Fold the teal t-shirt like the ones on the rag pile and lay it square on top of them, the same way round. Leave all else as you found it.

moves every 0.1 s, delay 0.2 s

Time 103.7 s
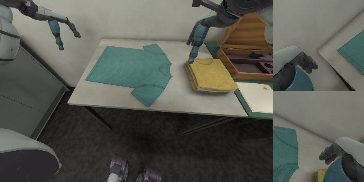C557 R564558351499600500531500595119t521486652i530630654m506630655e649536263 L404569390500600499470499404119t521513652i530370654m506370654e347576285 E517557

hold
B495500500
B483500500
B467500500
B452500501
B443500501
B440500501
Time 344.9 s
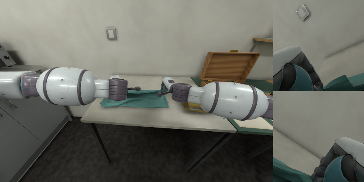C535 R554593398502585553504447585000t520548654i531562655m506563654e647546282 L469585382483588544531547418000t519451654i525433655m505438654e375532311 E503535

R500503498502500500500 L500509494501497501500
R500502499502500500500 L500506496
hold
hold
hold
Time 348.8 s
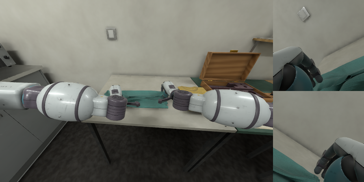C535 R554598393502583556504444583028t522534653i530582654m506582654e649549279 L469594373484585550526553419029t522466653i530417654m506418654e374538309 E503535

R500498491498500499500 L498498492498503499500
R500497491497500500500 L497498492497504499500e489493491
R499494491495499500500e503488498 L497495492495506499500
R499491491494497500500t500501500 L496490493494508499500
R499485491493497500500t500502500 L494486493493509499500
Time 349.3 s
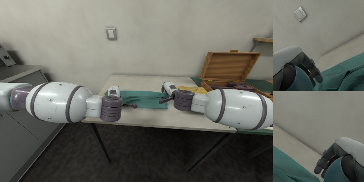C535 R553597388502585552504448585030t522532654i530582654m506582654e650548277 L469594368488587548522549416028t522466653i530417654m506418654e369537306 E503535

R499483490492497500500 L493483493493510498500
R499480490492497500500 L494481495492510498500
R499481491492497500500 L494482497492510499500
R498481492493497500500 L494482500493511499500e482485477
R497482493493496500500e502482498 L493484502493513500500
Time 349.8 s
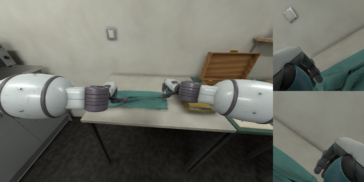C535 R553589383500591541499459591029t522533654i530582654m506582654e652541275 L467587365496593538508538408028t522466653i530417654m506418654e359531296 E503535

R496482494494495499500e502482498 L492483503494514501500
R495481495494495499500 L491484504494514501500
R493482495494496499500 L490484505494514501500
R492482496494496499500 L489485506494514501500
R492482496494496499500 L488484507494514501500
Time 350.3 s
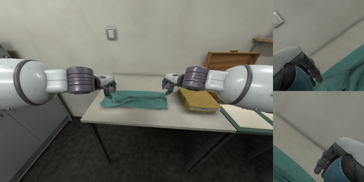C535 R551580379498595531492469595029t522533654i530582654m506582654e653533274 L463579366502596527486527405028t522466653i530417654m506418654e350524285 E503535

R492482497494496500500 L487485508494513501500
R491483498495496500500 L487486508495512501500
R491483499495496500500e494484506 L488487508495512500500
R491483499495496499500e495486506 L488487509495511500500
R491483499496497499500e494487507 L487488510495510501500e498494496
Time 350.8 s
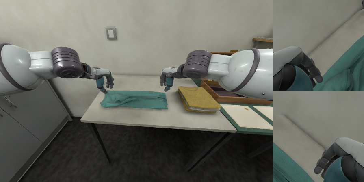C535 R546571377497598522485478596029t522533654i530582654m506582654e651527277 L457571369504598517464517408029t522466653i530417654m506418654e345521277 E503535

R491486499496497499500 L488490509496510501500e499494497
R492485500497497500500 L490488509497509501500e501492499
R494491499497498500500 L492493506497507500500
R497496500
R499497501
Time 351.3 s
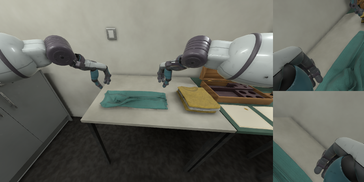C535 R542563376497599515479485597029t522533654i530582654m506582654e648520280 L452566373505600509448510415028t522466653i530417654m506418654e345518275 E503535

hold
L500500500
R499500500500499500500 L500500501
R492501498499497500500 L498501505500503501500
R484501496499494500500 L497502509500505501500
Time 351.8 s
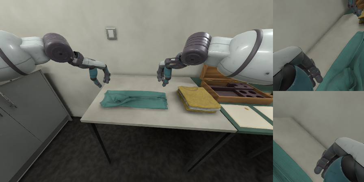C535 R541562376497599514479486597029t522533654i530582654m506582654e647520281 L451565373506600508446509416028t522466653i530417654m506418654e345518275 E503535

R478501494499492499500 L495503512499507501500
R475501494499490499500e490496511 L495503512499508500500
R474501493499490499500e490495511 L495503513499509500500
R473501493499489500500e490498511 L496503513500509501500
R472502493498489500500e490499512 L496504513500510501500
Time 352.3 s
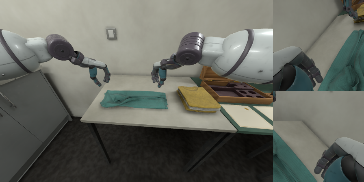C535 R532563374497599512467488593029t522533654i530582654m506582654e644520284 L449566378505600506438508422029t522466653i530417654m506418654e346519277 E503535

R471502494498489500500 L496503514500510501500
R469503493499488499500 L495505514499510501500
R468503493499487499500 L495504514499511501500
R468504494498487500500e484501516 L495505514499511501500
R468504495498487500500e481499517 L496506513500511501500
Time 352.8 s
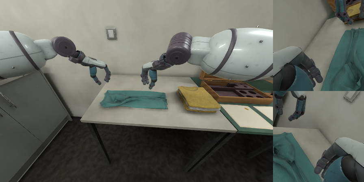C535 R517564370496599509448490585029t522533654i530582654m506582654e638518291 L447568385504600504425506435029t522466653i530417654m506418654e349520281 E503535

R467505495498486500500e481501517 L497506513500512501500
R465504495499486500500e479502518 L497505512499512501500
R466506495498486499500e479503518 L496507511499512501500
R465506496498486499500e476502519 L498508511499512501500
R465506497499486499500 L498508510500512501500
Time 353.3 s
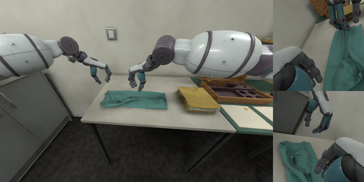C535 R502567368496600506431493572029t522533654i530582654m506582654e629519300 L445571391503600503414504450029t522466653i530417654m506418654e353523288 E503535

R464506498499487500500 L499507509500511501500
R463507498499487500500 L498507508500510501500
R462508499499488499500e470506519 L499508508499510501500
R461509499500488499500e467505519 L499509508499510501500
R461510499500488499500e466506518 L499510508500509501500
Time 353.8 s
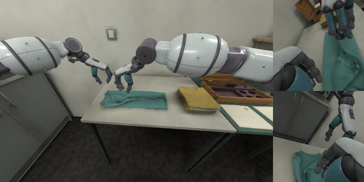C535 R483569366497600502416496554029t522533654i530582654m506582654e615522310 L444574395503600501405503468029t522466653i530417654m506418654e358526295 E503535

R462511499500488499500e466509517 L499509508500509501500
R464510500500488500500e467508515 L499510507500509501500
R467511501500488500500e467511514 L500510505500509501500
R469511501499489499500 L500509504500509501500
R473512500499489499500 L500509504500509501500
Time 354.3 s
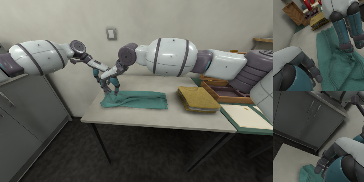C535 R462575366499600501406498533029t522533654i530582654m506582654e598525319 L444580399501600500401501487029t522466653i530417654m506418654e364529301 E503535

R477511501500489499500 L500510503500509501500
R482512501500491500500 L500510501500507501500e507502507
R485510501500493500500 L501509500500505501500e505501505
R488511500500495500500 L501508500500503501500e504502504
R489510500500496500500 L500508500500503501500e503502502
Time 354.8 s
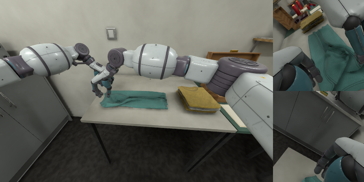C535 R450581366500600500401500515029t522533654i530582654m506582654e584531324 L444584400500600500400500501029t522466653i530417654m506418654e368531305 E503535

R490512499500497500500 L499508500
R491511500500497500500 L499509500500502500500
R493511501500497500500 L500509500500502500500
R494510501500497501500 L500508500500502500500
R496510500501498500500 L500506500500502500500
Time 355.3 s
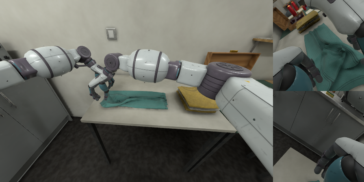C535 R445587366500600499400500508029t522533654i530582654m506582654e577536326 L444589401500600500400499505029t522466653i530417654m506418654e370533306 E503535

R497508500501498500500e496502501 L500506500
R498505500
hold
hold
hold
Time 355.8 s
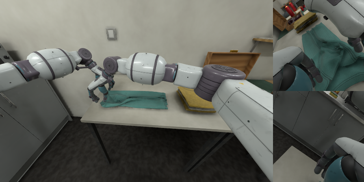C535 R443590366500600500400500505029t522533654i530582654m506582654e575538326 L444592401500600500400500508029t522466653i530417654m506418654e370534307 E503535

R500504500 L500504501
R500508500 L499508501
R500511500 L499512501
R500512500 L499512502
R500513500 L500512502500501500500e502503501
R500513501499500500500 L500512502e502502501
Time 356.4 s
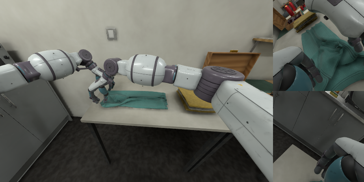C535 R443592366500600500400500505029t522533654i530582654m506582654e575540326 L443594401499600500400499508028t522466653i530417654m506418654e370536307 E503535

R500511501 L500511502
R500510500 L499510501
L500506501500500499500
R500503500 L500502500
hold
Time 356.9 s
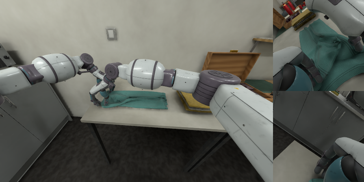C535 R443599366500600499400500505029t522533654i530582654m506582654e575543326 L443600402500600500400500508028t522466653i530417654m506418654e371538308 E503535

R500500500
hold
R500500500 L500501500
R500502500 L500503500
R500503500 L500504500
R500504500 L500504500
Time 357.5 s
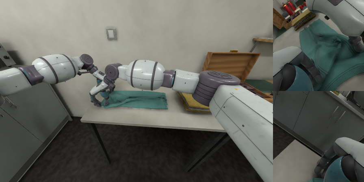C535 R443599366500600499400500505029t522533654i530582654m506582654e575544326 L443601402500600500400500508028t522466653i530417654m506418654e371538308 E503535

R500504500 L500504500
R500504500 Li500500501
hold
Rt500500499 L499504500
hold
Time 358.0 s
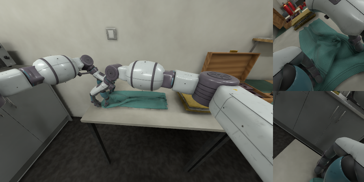C535 R443600367500600500400500505028t521534654i530582654m506582654e574544326 L443602402501600500400501508028t522466653i530418654m506418654e371539308 E503535

hold
Rt500501500 Li499499500
Ri500499500m500499500 Lm500499501
Rt501505499i500496499m500498499
Rt501510498i500493498m500496499 Lt500498500i500501501m500501501
R499504501t502520495i500488497m500494498 L500504501t500495500i501504500m500504500
Rt503527491i499484495m500491497 Li501505500m500505500
Rt503523492i499486495m500492497 Lt500495500i500506500m500505500
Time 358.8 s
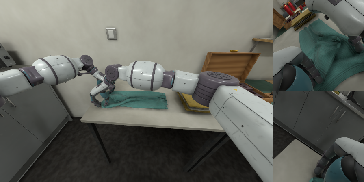C535 R443601367501600500400501505023t521537652i530579654m506580654e574545326 L443602402501600500400501508027t522466653i529418655m506418654e371539308 E503535

Rt502516494i500489496m500493498 Lt500495500i500505500m500505500
R500502500m500495499 Li500505500m500505500
R500503500t502515494i500487496 Lt500496500i500506500m500505500
R500504501t502516494i499486496m501496500 Lt499496500i500505500m500505500
Rt502516494i499485495m501496499 Lt499495500i500506500m500505500
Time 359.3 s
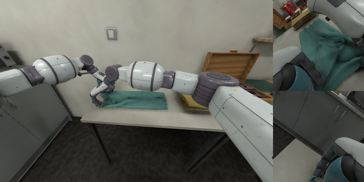C535 R443601366500600500400500505000t522552649i530571652m506570651e574545326 L444602402501600500400501508013t522458653i530426655m506426654e371539308 E503535

Rt503518493i499484494m500495499 L498504501t500495500i500506500m500505500
Ri499483494m500495499 Lt500495500i500506500m500505500
Rt503519493 Lt500495500i500507499m500505500
Rt503519492m500495498 Lt500495500i500506499m500505500
Rt503520492i500482493m500495498 Lt500494500m500505500
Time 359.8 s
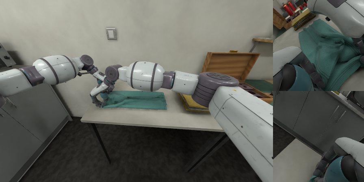C535 R443601367500600500400500505000t522553649i530571653m506568651e574545326 L443601402501600500400501508000t521453653i530433655m506432654e371539308 E503535

Rt503521491i500481493m500494498 Lt501493498i500505498m500502499
Lt502480493i499513495m501505497
Lt504468486i498521491m501509495
Rt503522491i500481492m501494498 Lt505467485i498523489m501510495
L499505500
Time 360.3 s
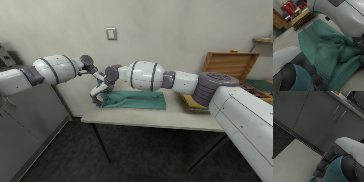C535 R443601367500600500400500505000t521552650i529570654m506567652e574545326 L443602402501600500400501508000t521448654i530437655m506438654e371539308 E503535

R500504501i500480492 L500504500
Rt503523490m500493497 L499504501
hold
hold
Rm501493497
hold
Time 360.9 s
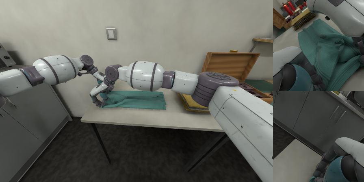C535 R443601367500600500400500505000t521552651i529570654m505566653e574545327 L443602402501600500400501508000t520447653i530438655m506440653e371539308 E503535

Ri500479492
hold
R501504501
Rt503524490i499480491
hold
Ri499480491m500492497
hold
Rt504524489i499479491
Rm501492496
Rt504525489
hold
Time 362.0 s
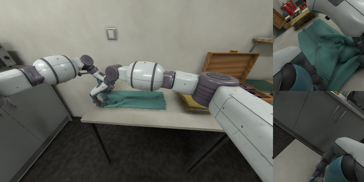C535 R443601366500600500400500505000t521553651i529569655m505565653e574545326 L443602402501600500400501508000t520447653i530438655m506440653e371539308 E503535

hold
R501502502i501478491 L500502501
R502498502 L501499501500499501500
R504494502 L503495501
R506490501 L505490501500499501500
R507487500 L507487500500498500500
R508485499501499500500 L508485499
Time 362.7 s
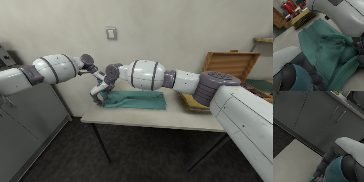C535 R444599366500600499400500505000t520553651i527570655m505565653e575544326 L444600402500600500400500508000t520447653i530438655m506440653e372538307 E503535

R509484499 L509484499500499500500
R510483500 L511483500500499501500
R512482501500500501500e512490498 L513482500e504488503
R514481500499500502500e515491497 L513481500500499501500t502502500i499500500m499496502
R515481499 L514481499500500502500i499498500
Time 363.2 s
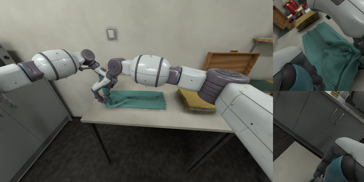C535 R448592366500600501400500504000t520553651i527570655m505565653e579541325 L448593402499600500400499505000t520447653i530438655m506440653e372536308 E503535

R515482499500500501500 L515481499
R514483499500500502500 L515483499500500501500t502499500
R513485499 L513485500500500501500t503489497i500506497m501502498
R508491500 L508491500500500501500t502491498i500506498m501502499
Lt502496499i500503499m500500499
